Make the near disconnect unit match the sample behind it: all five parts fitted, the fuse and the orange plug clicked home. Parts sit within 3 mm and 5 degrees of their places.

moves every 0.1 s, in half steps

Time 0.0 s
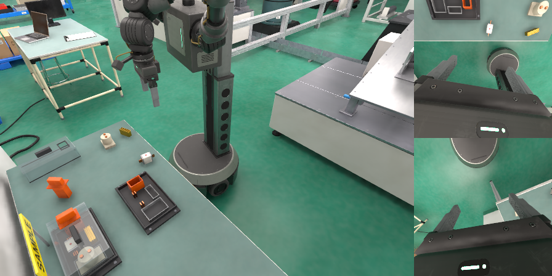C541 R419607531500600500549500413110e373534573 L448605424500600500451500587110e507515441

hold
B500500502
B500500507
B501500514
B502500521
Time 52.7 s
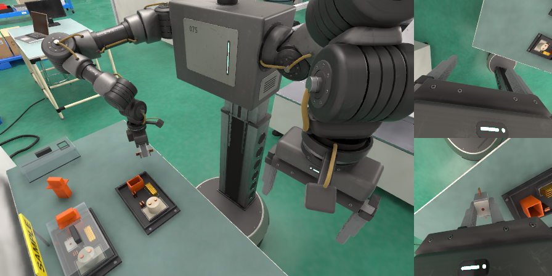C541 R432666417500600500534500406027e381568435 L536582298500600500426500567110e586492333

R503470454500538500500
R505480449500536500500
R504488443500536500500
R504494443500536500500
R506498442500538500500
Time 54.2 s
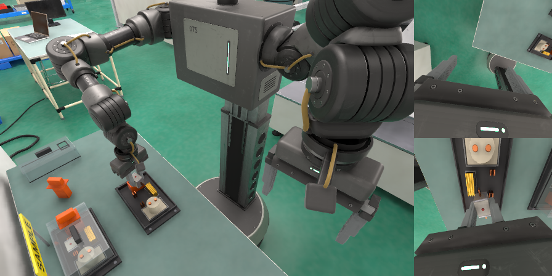C541 R435661375500600500440500420027e398566414 L536582298500600500426500567110e586492333

R505512454498530501500
R504522470498522501500
R501528484500516500500
R500528496500508500500
R500522500
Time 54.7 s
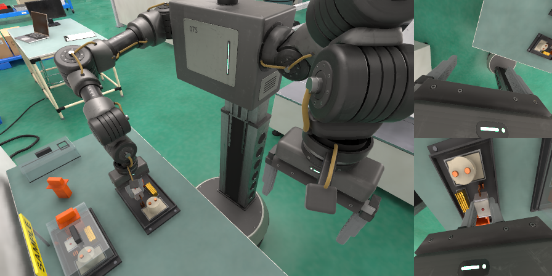C541 R436666368500600500426500433027e403571411 L536582298500600500426500567110e586492333

R499514503
R499508503
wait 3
R500500500
hold
R500502500
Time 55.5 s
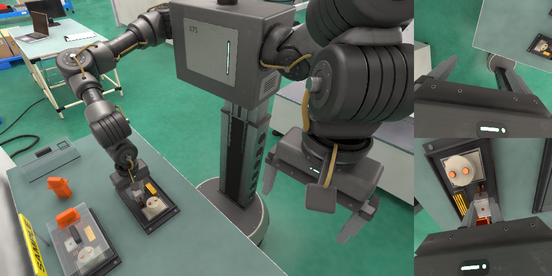C541 R436669368500600500426500432027e403573411 L536582298500600500426500567110e586492333

hold
R497502499
R497504499
R497508499500502500500
R500508500
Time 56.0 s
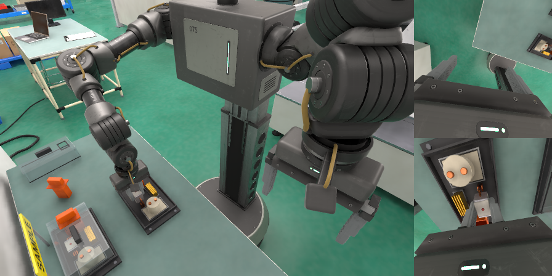C541 R435670368500600500426500433027e403574411 L536582298500600500426500567110e586492333

R500508500
R500508500
R500508500
R500508500
R500508500
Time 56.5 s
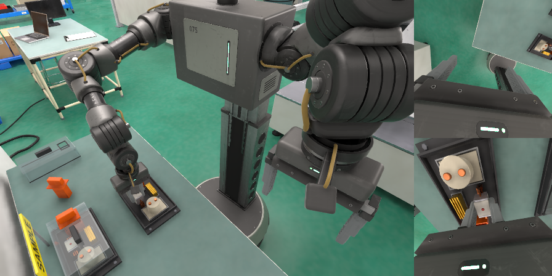C541 R435672368500600500426500433027e404575411 L536582298500600500426500567110e586492333

R500508500
R498508501
R498508501
R498508501
R500508500
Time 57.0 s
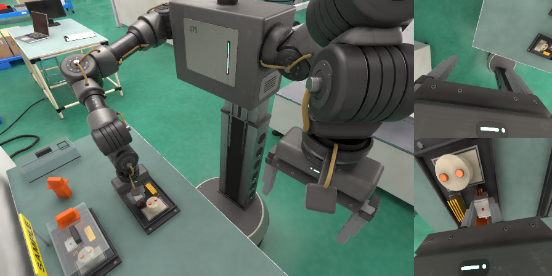C541 R435675368500600500426500433027e404577411 L536582298500600500426500567110e586492333

R500506500
R500504500
hold
R500504500
hold
R500500500
hold
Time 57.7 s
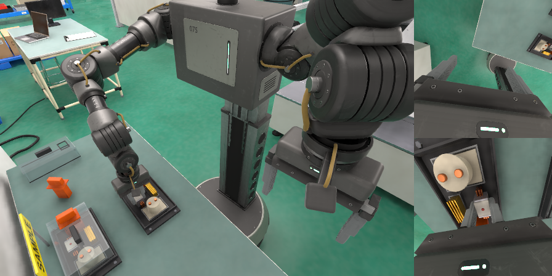C541 R435676368500600500426500433027e404577411 L536582298500600500426500567110e586492333

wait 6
R500500500
R500502500
R498504501
hold
R498506501
R498508501
R498510501
R500512500
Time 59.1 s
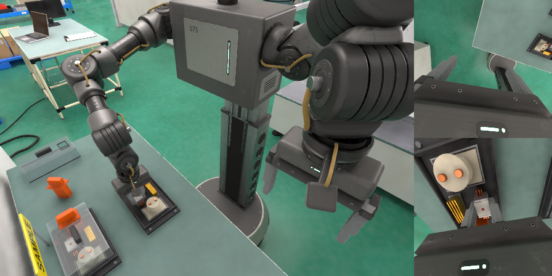C541 R435676368500600500426500433027e404578411 L536582298500600500426500567110e586492333

hold
R500514500
R500516500
R500518500
hold
R499500498500500500500
R500500500
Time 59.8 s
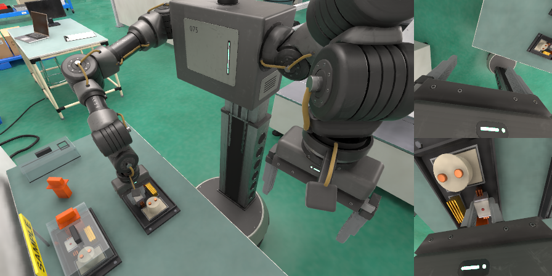C541 R435676368500600500426500433027e404578411 L536582299500600500426500567110e586492333

hold
hold
hold
hold
hold
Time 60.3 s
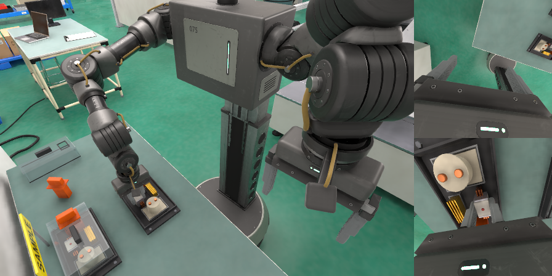C541 R435676368500600500426500433027e404577411 L536582298500600500426500567110e586492333

hold
R500498500
hold
R500496500
hold
hold
R500494500
hold
R500498500
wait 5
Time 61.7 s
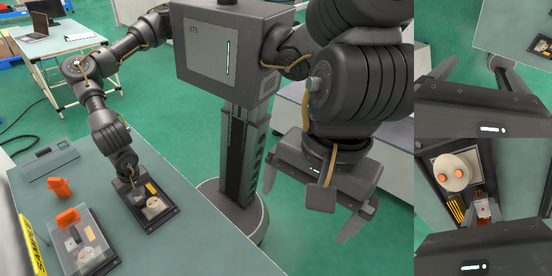C541 R435676368500600500426500433027e404577411 L536582298500600500426500567110e586492333

R498500501500500500515
R498500501500500500510
hold
hold
hold
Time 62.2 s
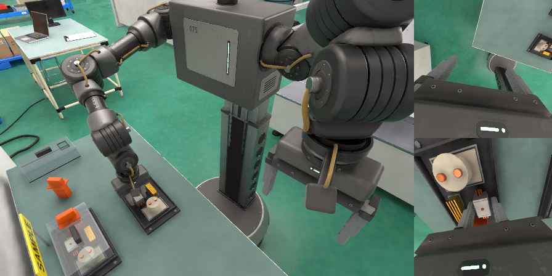C541 R435676368500600500426500433037e404577411 L536582298500600500426500567110e586492333

hold
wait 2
R500496500
R500490500
R500480500
R500472500
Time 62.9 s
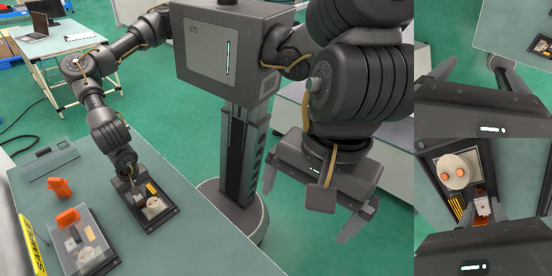C541 R435673368500600500426500433037e404576411 L536582298500600500426500567110e586492333

R500462500
R503454501
R501444502
R495438504
R473438513500502500500e476440511
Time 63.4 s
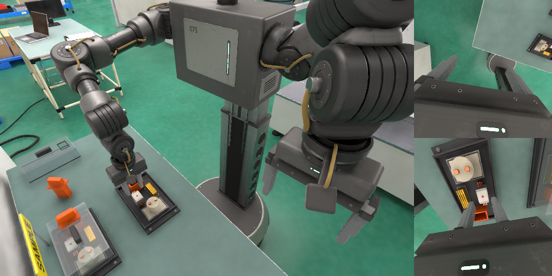C541 R435660368500600499426500433037e401568411 L536582298500600500426500567110e586492333

R449446524500506500500e462438527
R428466531500512500500e451458543
R420486537502518499500
R414496538502526499500
R412498539500532500500
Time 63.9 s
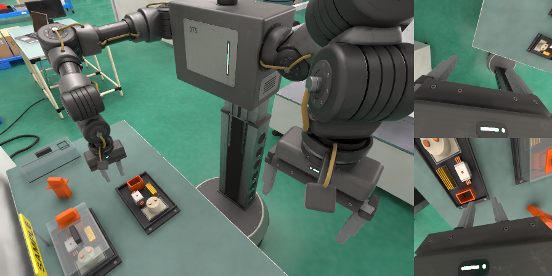C541 R416654377500600500416500445037e390559422 L536582298500600500426500567110e586493334

R412498539500536500500
R417498539500536500500
R416496537500536500500
R413496536500536500500
R411496537500536500500
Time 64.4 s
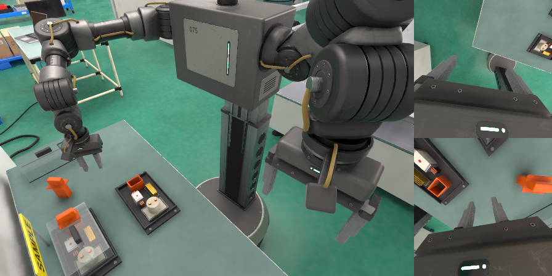C541 R396653385501600500404500471037e379559438 L536582298500600500426500567110e586493334

R413498541501534502500
R416498542501534502500
R417498541500534500500
R415496540500536500500
R414496538500536500500e485496538
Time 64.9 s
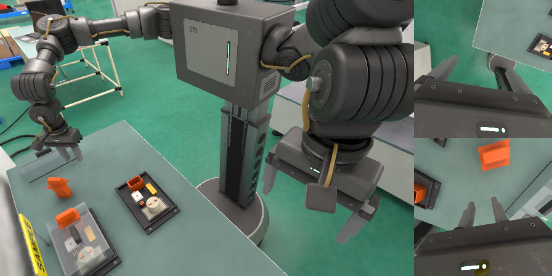C541 R372652397500600500400500505037e373559451 L536582298500600500426500567110e586493334

R414496538501536502500e488492532
R412496539501536502500
R413496536498536501500
R413494536498536501500
R418498536500534500500
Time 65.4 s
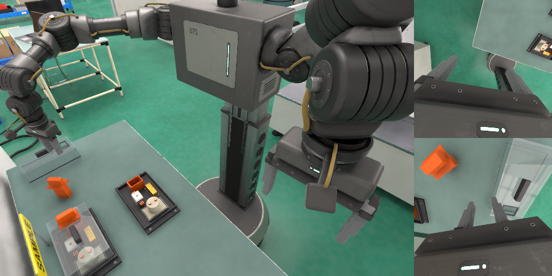C541 R350651406500600499407500536037e371559458 L536582298500600500426500567110e586493334

R419498535501536502500
R426498530501536502500
R432498529500534500500
R442502527500530500500
R453508522501528502500
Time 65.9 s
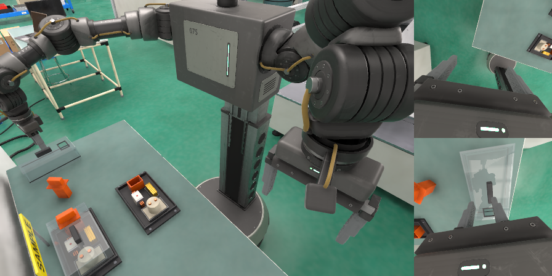C541 R333651414500600499422501562037e371561457 L536582298500600500426500567110e586493334

R469516514501520502500
R486522507500512500500
R495520503
R498514501
hold
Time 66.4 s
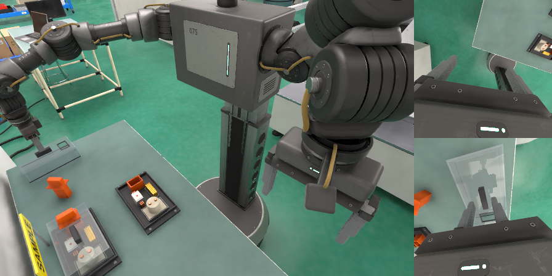C541 R330656415500600500427500568037e372565454 L536582298500600500426500567110e586493334

hold
hold
R500506500
R501512502501502502500
R501520502
R499522503
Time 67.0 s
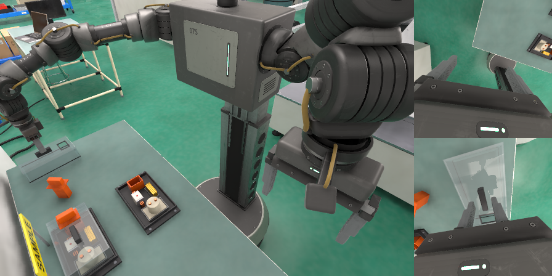C541 R330657416499600500427500569037e372567454 L536582298500600500426500567110e586493334

R499526503
R501526502
R501520502
R501514502
hold
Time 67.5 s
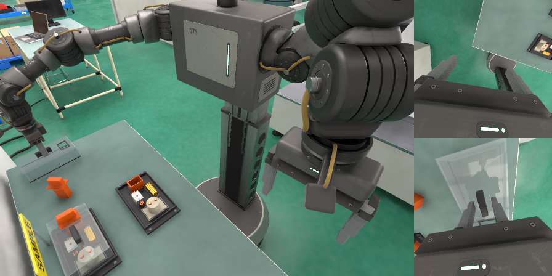C541 R330663416499600500427500569037e373570453 L536582298500600500426500567110e586493334

R501502502
hold
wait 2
R500500500500500500463
hold
hold
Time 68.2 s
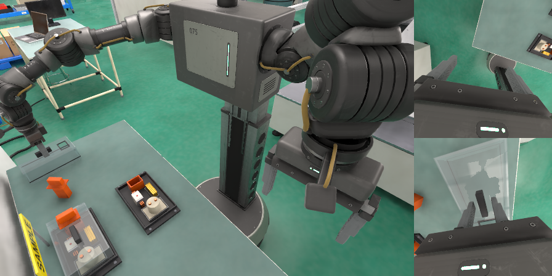C541 R330664416499600500427500569030e373570453 L536582298500600500426500567110e586493334

hold
hold
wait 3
R500498500
R500494500
R503488501
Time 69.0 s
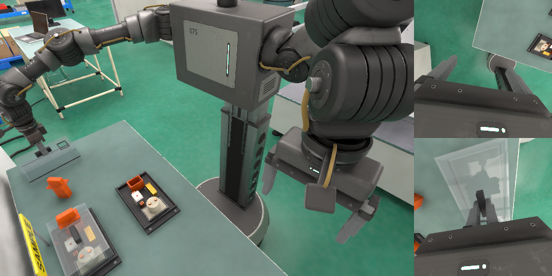C541 R330664416499600500427500569013e373570453 L536582298500600500426500567110e586493334

R503480501
R504474500
R506466499
R512460501
R516458506
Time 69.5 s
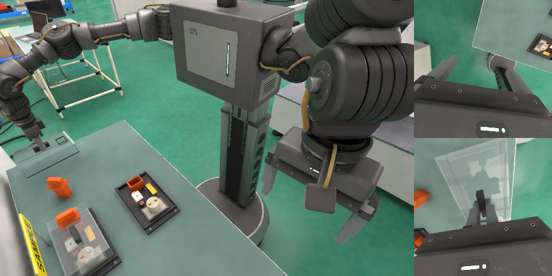C541 R332656417499600500427499569013e371565457 L536582298500600500426500567110e586493334

R530460512
R543468517500496500500
R558476519499488498500e488470559
R567484522499480498500e489470558
R575486523499474498500e494474554
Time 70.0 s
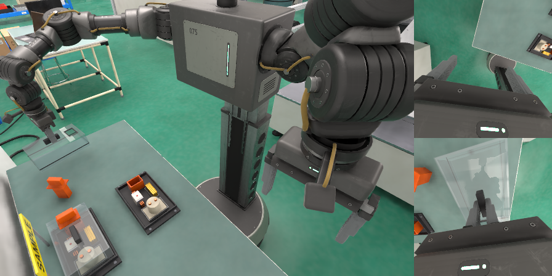C541 R345650421499600500421499561013e368558471 L536582298500600500426500567110e586493334

R579488527500468500500
R579486527500466500500
R579490527501464497500
R578488521501464497500
R581488513501464497500
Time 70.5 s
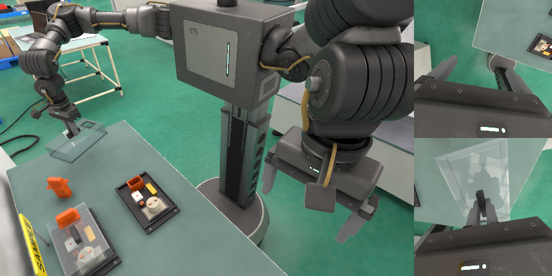C541 R364647427499600499406499534013e367555482 L536582298500600500426500567110e586493334

R581486504500464500500
R581486498500464500500
R581488489502464499500e501484473
R582492482501464497500e505474454
R579494474501464497500e508474441
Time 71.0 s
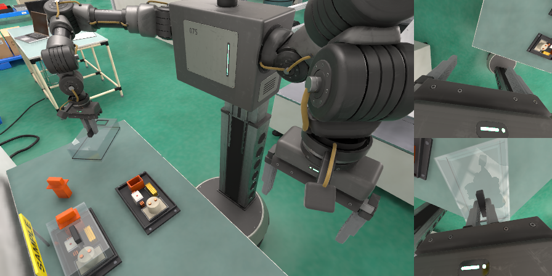C541 R385644425500600499400500503013e368551478 L536582298500600500426500567110e586493334

R575494467500464500500
R571494458500464500500
R568496451500464500500
R563496446499464498500
R560496443499464498500
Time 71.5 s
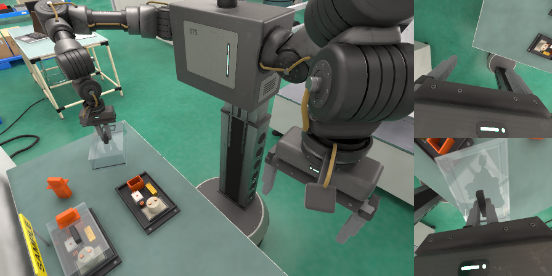C541 R402643413500600499404500471013e371549460 L536582298500600500426500567110e586493334

R557498442500466500500
R554500442500466500500
R555500439500464500500e533494420
R554500440500464500500e537494423
R555498439500468500500e541496423
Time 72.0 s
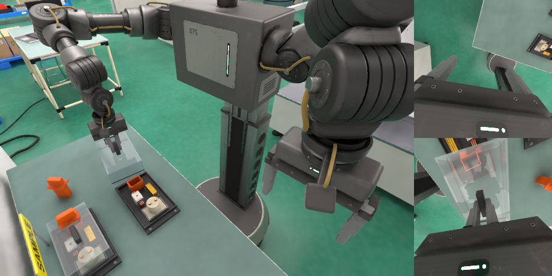C541 R415644399500600500416500445013e379549440 L536582298500600500426500567110e586493334

R556498441500474500500e540498430
R556496441500482500500e544498433
R556498441500488500500e548500433
R556496441
R556498441497498499500
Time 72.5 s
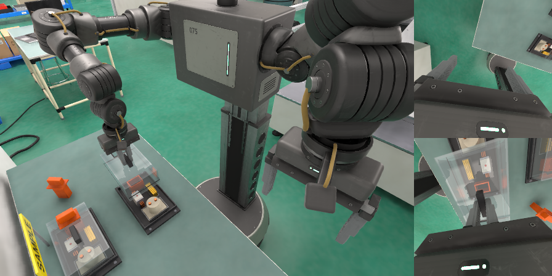C541 R430643382500600500425500433013e390549422 L536582298500600500426500567110e586493334

R553500444
R549502449
R541510455
R531520463
R517532479
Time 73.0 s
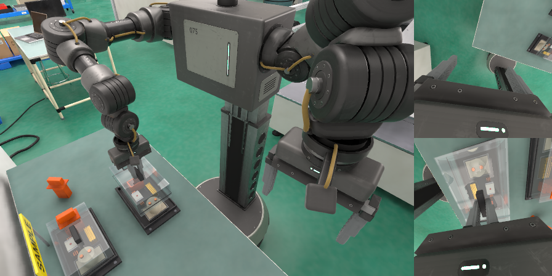C541 R441646370500600500425500433013e402552411 L536582298500600500426500567110e586493334

R506540493
R498538501
R497532504
R498524501
R502520499
